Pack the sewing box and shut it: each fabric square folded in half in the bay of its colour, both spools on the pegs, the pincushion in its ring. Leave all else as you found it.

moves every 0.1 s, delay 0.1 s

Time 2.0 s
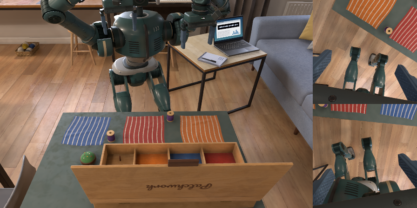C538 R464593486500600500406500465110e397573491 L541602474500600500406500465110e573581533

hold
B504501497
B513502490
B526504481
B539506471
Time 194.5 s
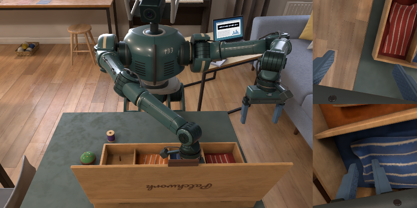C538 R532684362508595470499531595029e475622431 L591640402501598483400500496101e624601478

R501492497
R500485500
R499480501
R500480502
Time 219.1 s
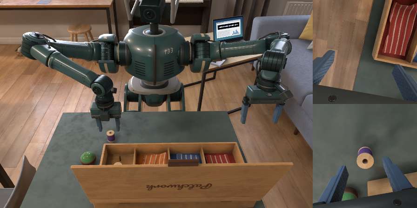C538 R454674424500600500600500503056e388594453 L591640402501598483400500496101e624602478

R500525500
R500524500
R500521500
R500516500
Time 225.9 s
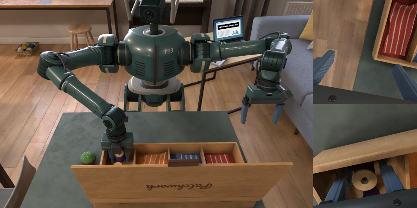C538 R467685395500600500600500503046e409604434 L591640402501598483400500496101e624602478

R499478500
R500478500
R500479500
R499479500500498500505
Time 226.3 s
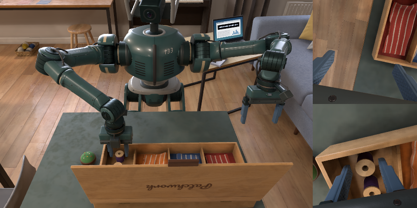C538 R467676395500600500600500503046e408601435 L591640402501598483400500496101e624602478

R498479500501494500500
R496478500501490500500
R493483500501487500500
R492489500502485500503
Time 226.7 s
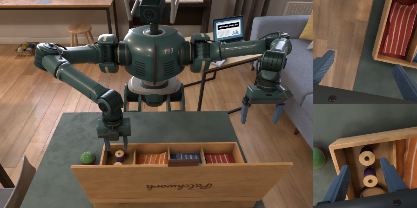C538 R466667395500600501599500514051e406598437 L591640402501598483400500496101e624602478

R492494500502485501500
R491497500501485501505e496498503
R489498500501485500500
R488498500501484500505
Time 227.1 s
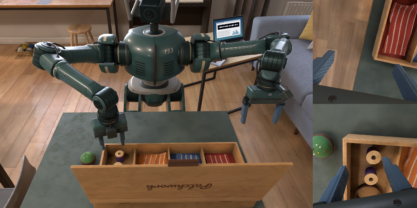C538 R462665395499600503594500535059e404597438 L591640402501598483400500496101e624601478

R487499500501483501500
R486499500501483501505
R485499500501483501500
R485499500501483501504
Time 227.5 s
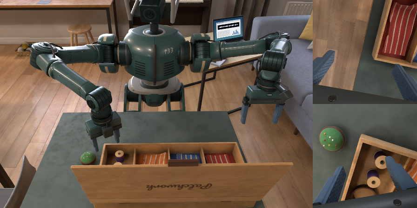C538 R456664395497600504582500557069e401598440 L591640402501598483400500496101e624601478

R486499501501482501500
R486499501501482501503
R486500501501483501500
R487501500501483501500
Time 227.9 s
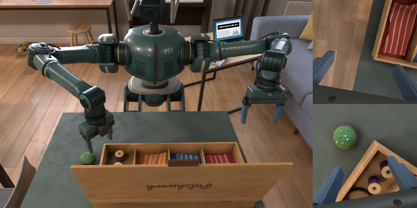C538 R450664395495600504565500576076e397600442 L591640402501598483400500496101e624601478

R488501500501483501500
R488502500501484500504
R489503500500485500500
R490503500500485501500e495500504
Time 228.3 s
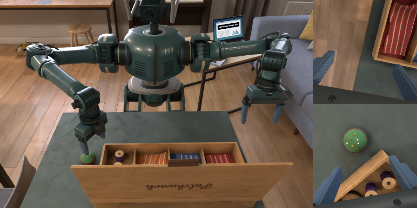C538 R445665395493600504544499590080e394601443 L591640402501598483400500496101e624601478

R491503500500486501500e496499504
R491504500500487501503
R491505501500488501500
R492504501500488501500
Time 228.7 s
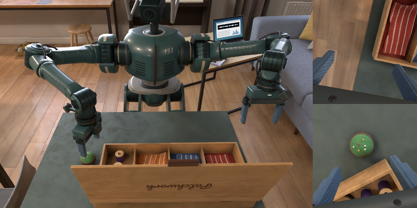C538 R441666395491600502525500597083e392602445 L591640402501598483400500496101e624602478

R493504500500489501500
R493504500500490500500
R494504500500490500500
R494504500500491501504
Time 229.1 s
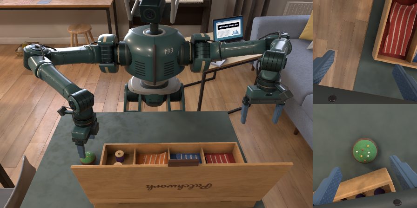C538 R438668395491600501510500600083e390603446 L591640402501598483400500496101e624601478

R495504500500491501500
R495504500500492500500
R497502500500495500500
R499501500
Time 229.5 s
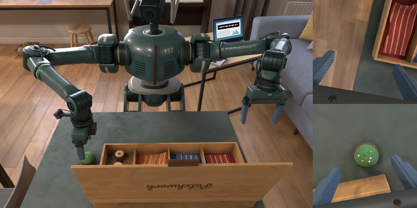C538 R436669395490599499497500600087e388605448 L591640402501598483400500496101e624601478

hold
hold
R500500500500500500503
hold
R500500500500500500496
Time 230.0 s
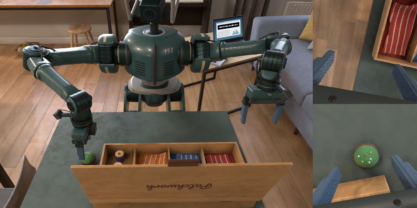C538 R436670395490599499497500600089e388605448 L591640402501598483400500496101e624601478

hold
hold
R500506500
R499512500500500500496
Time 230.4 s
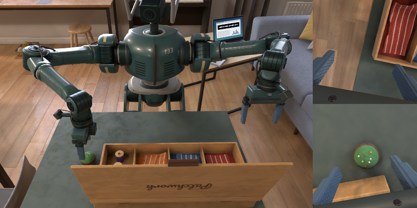C538 R436670395490599499497500600085e388605448 L591640402501598483400500496101e624601478

R499518500
R500521500500500500496
R500523501
R500522500500500500497
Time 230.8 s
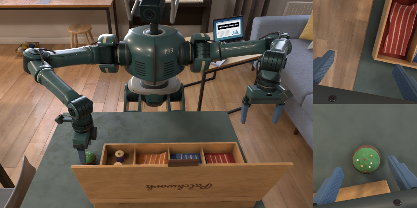C538 R436676395490599500497500600077e388608447 L591640402501598483400500496101e624601478

R500519500e502504497
R500515500
R500508500
hold
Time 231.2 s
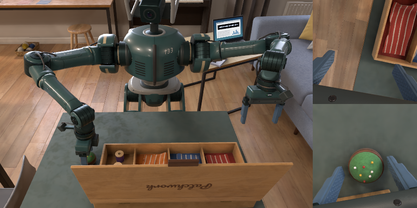C538 R436685395490599500497500600074e389610445 L591640402501598483400500496101e624602478

hold
R500500500500500500460
R500500500500500500460
R500500500500500500460
R500500500500500500460
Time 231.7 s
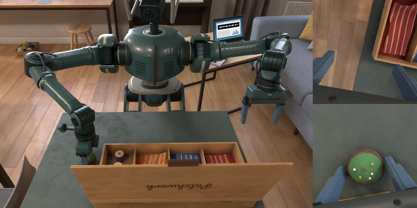C538 R436685395489599500497500600063e389610445 L591640402501598483400500496101e624602478

R500500500500500500490
R500500500500500500490
R500500500500500500490
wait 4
R501492500500498500500
R501483500500496500500
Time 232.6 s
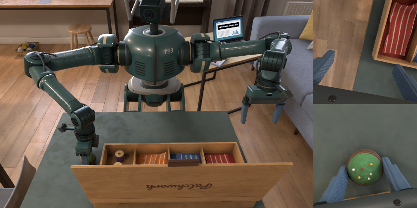C538 R436685396489599500496500600057e389610445 L591640402501598483400500496101e624602478

R500479500500495500500
R499481500500495500500
R500483500500494500500
R501485500500493500500
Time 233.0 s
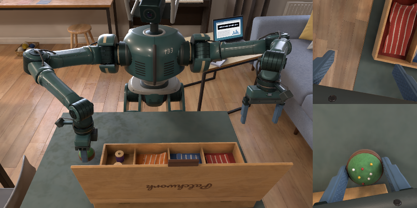C538 R436677395490599499489500599057e388608447 L591640402501598483400500496101e624602478

R502486499501491500500
R503486497501490500500
R505486495500488500500
R506486495500486500500
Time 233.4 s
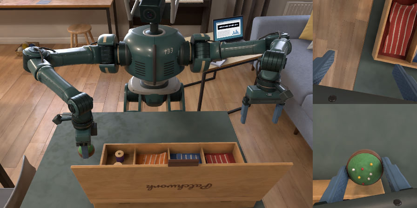C538 R437671395490599498476500597057e388606447 L591640402501598483400500496101e624602478

R508488494500485500500
R510490493500484500500
R510493492500484500500
R510495491500484500500e508494495
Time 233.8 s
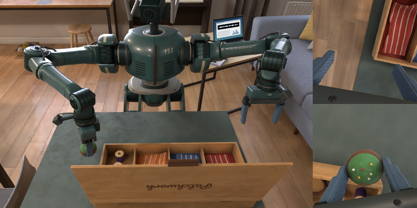C538 R440666392491599496454500589057e390604446 L591640402501598483400500496101e624602478

R512496491499483500500e509495494
R513496490499482500500
R513498490500483500500
R514498488500483500500
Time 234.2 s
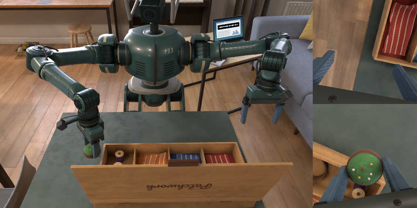C538 R445665388492599493434500575057e394603443 L591640402501598483400500496101e624602478

R516498487500482500500
R516498487500482500500
R516499487500483500500
R516499486499484500500
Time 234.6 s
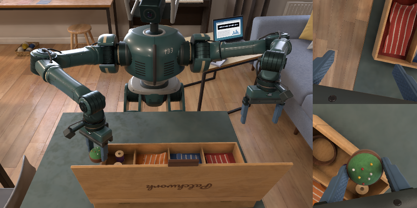C538 R452664383494599492417500555057e400604439 L591640402501598483400500496101e624602478

R515499485500484500500
R514499485500485500500
R513500486500486500500
R512501486499487500500
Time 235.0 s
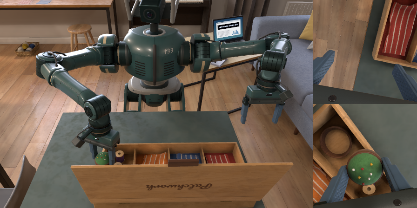C538 R458664377496599491406500535057e406605435 L591640402501598483400500496101e624602478

R511502485500487500500
R511502484500488500500
R511503484500489500500
R510504485499490500500
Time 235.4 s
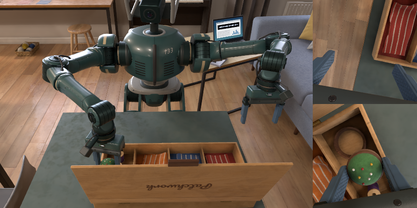C538 R463664370498599490401500517057e412607431 L591640402501598483400500496101e624602478

R509504485499490500500
R509504485500490500500
R509504485500491500500
R508504487499493500500
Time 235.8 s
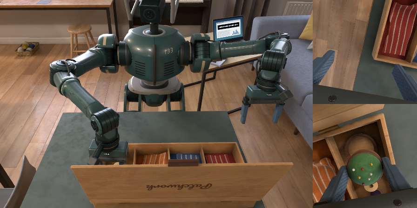C538 R467666364499600490400499503057e419609428 L591640402501598483400500496101e624601478

R505503492499495499500
hold
R499499500500500500500
R499499500
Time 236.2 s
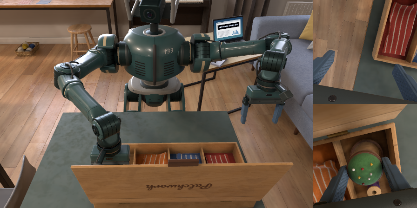C538 R469667361501599489400500497057e423611427 L591640402501598483400500496101e624602478

hold
hold
R500503500
R500506500
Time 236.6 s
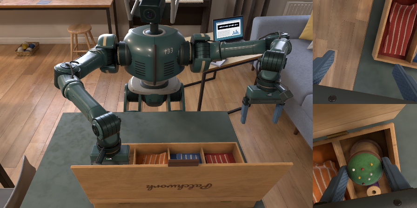C538 R469667361500599489400500497057e423611427 L591640402501598483400500496101e624602478

R499509499
R499509499
R499511499
R500512500
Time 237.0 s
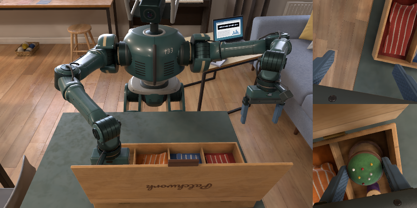C538 R468671361500599489400500497057e423612426 L591640402501598483400500496101e624602478

R500513500
R500513500
R500514500
R500513500
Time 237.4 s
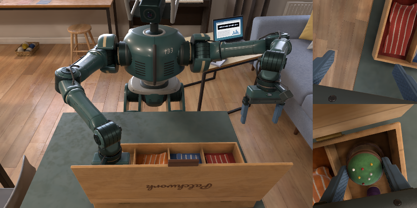C538 R468676361500599489400500497057e423615426 L591640402501598483400500496101e624602478

R500511500
R500510500
R500509500e501500500
R500507500
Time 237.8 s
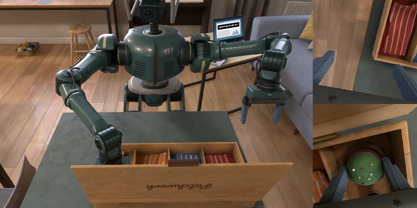C538 R468681361500599489400500497057e423618426 L591640402501598483400500496101e624602478

R500503500
hold
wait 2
R500501500500500500515
R500501500500500500510
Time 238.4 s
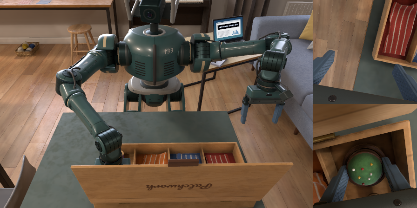C538 R468683361500599489400500497057e423617426 L591640403501598483400500496101e624602478

hold
hold
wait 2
R500492500 L494496496498500500500
R499484500 L488491493495500500504
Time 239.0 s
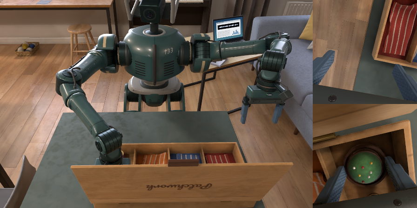C538 R468682361500599489400500497067e423617426 L591640403501598483400500496101e624602478

R500478499 L485488492493501500500
R500478500 L484487491493501500500
R500478501 L483486490493500500500
R499478503500500500505 L481486490493500500500
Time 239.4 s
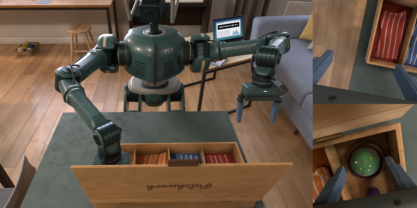C538 R468675360500599489400500497067e423614426 L586636399501597474400500497105e623600476

R499476508499500500500 L479485489492500500500
R498475514498500500500 L479485489491500500500
R495477519497500500500 L477483488491500500500e491488494
R493482522 L475482487490500500500e490486493
